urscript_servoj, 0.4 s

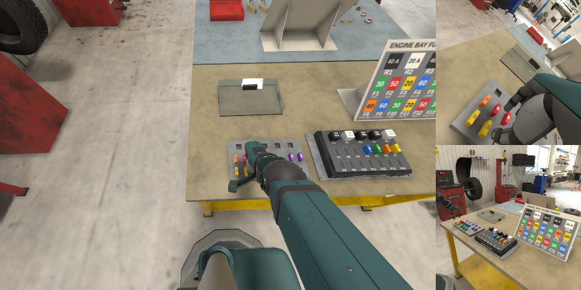R joints -90 -2 131 14 0, 47 436 101, 0 0 -100, 0 100 0, 20, tips 15 22 124, 15 71 126, 6 43 74. Torso joints 480. Base. Head 88 62. Camera -58 237 613, 2 47 -88, 100 -3 0
servoj([-1.5665, -0.0406, 2.2936, 0.2424, 0.0003])
rq_move(202)
set_thumb([0.015, 0.022, 0.124])
set_index([0.015, 0.071, 0.126])
set_middle([0.006, 0.043, 0.074])
set_torso([0.480])
set_base([0.000, 0.000, 0.0000])
set_head([1.5358, 1.0820])

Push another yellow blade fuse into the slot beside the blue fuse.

servoj([-1.5596, 0.0238, 2.3330, 0.1386, -0.0052])
rq_move(203)
